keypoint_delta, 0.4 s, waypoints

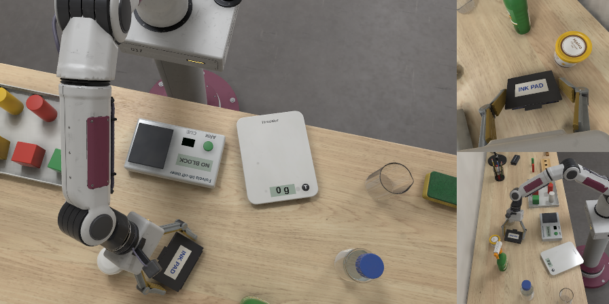R -113 879 -5, 43 87 -25, -49 0 -87, 121. Camera 903, 0 96 27, 100 0 0

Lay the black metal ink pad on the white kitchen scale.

R505507500498500496503500505
